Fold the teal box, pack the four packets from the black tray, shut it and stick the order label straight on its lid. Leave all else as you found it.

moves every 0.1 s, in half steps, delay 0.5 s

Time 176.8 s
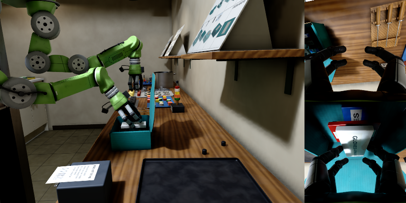C512 R479564468560580503495501600056t518464646i518536646m482528646r482473646e390520406 L475542531501600500515500599039t519528630i518472631m482472631r482527631e406502503

hold
hold
hold
hold
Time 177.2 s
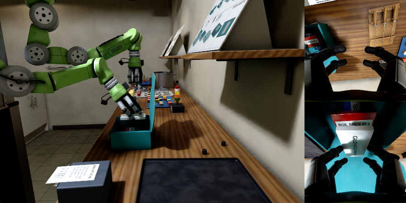C512 R479555468560580503495501600056t518464646i518536646m482529646r482471646e391511406 L475533531501600500514500599039t519528630i518472631m482472631r482527631e407493503

B495503501
B484511503
B470520506
B460526509
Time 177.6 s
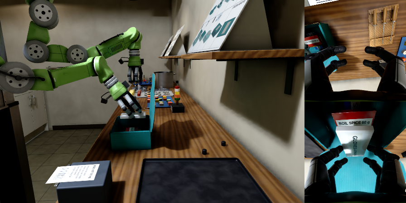C512 R479555468560580503495501600056t518464646i518536646m482529646r482471646e391510406 L475532531501600500514500599039t519528630i518472631m482472631r482527631e406492503

B456529510
B458528509
B467522507
B480513505
